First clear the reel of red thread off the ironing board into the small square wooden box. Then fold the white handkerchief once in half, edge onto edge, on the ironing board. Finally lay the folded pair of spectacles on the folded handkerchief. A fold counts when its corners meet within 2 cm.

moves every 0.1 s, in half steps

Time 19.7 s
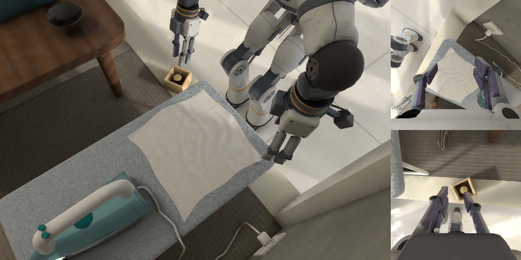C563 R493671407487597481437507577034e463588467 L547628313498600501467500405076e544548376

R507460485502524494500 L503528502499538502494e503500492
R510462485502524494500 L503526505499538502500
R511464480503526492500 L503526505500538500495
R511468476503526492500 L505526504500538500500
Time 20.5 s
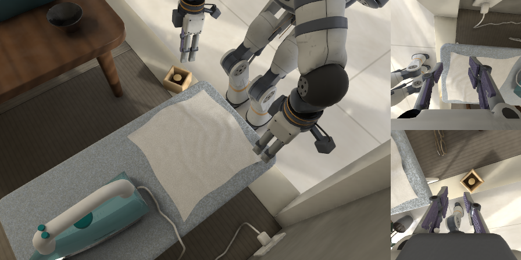C563 R497657398491599489469508595034e466581457 L548640314497600502423499436055e547547371

R521486458502524494500 L505526504500538500495e516490480
R523490455502524494500 L503526505500538500500
R524492450502524494500e520502455 L502524504499538502495
R525498449502524494500e523514452 L503530505500538503500e518494474
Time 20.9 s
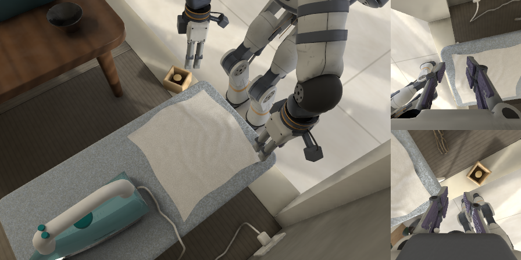C563 R502655389494600493486506599034e470581447 L549645315497600502408498460044e549546367

R525498446502524494497 L503526505502538501495e525492471
R527500447501524493497 L506528505500538500500e540486463
R524500450499522494500 L505526504499536502495e552480454
R522500456501520496500 L502524504499536502500e551486451
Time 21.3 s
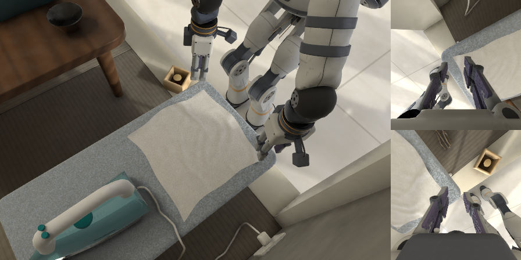C563 R507655378497600496503504600031e476584438 L550651316497600503401498486034e557543359

R520500462501516496500 L500522503499534502500e544492458
R515502471500512497500 L500518503500526500500e532498469
R510502477498508499500 L500510503500518500500e522500479
R506500487498506499500 L502504501e510500490
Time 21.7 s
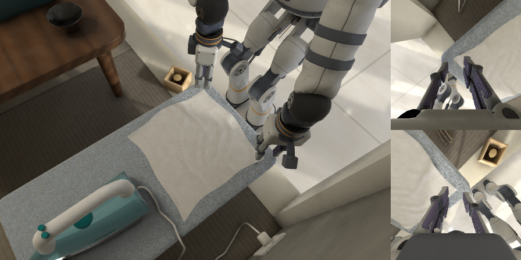C563 R511655371499600497513503599031e480585432 L550655317498600504400497506034e564543352

Le504498498
hold
hold
hold
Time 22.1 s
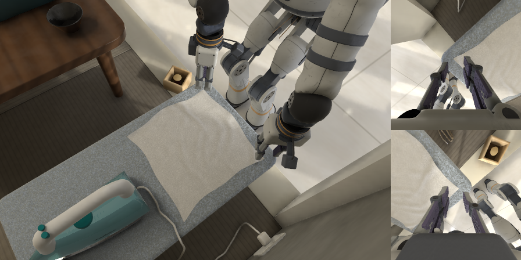C563 R511655371500600497514503599031e480585432 L550655317497600504400497506034e564542352

R500520500 L500520500
R497540500 L502540501e506522469
R498548499 L502550501e511526463
R500544500 L502544501e512526466
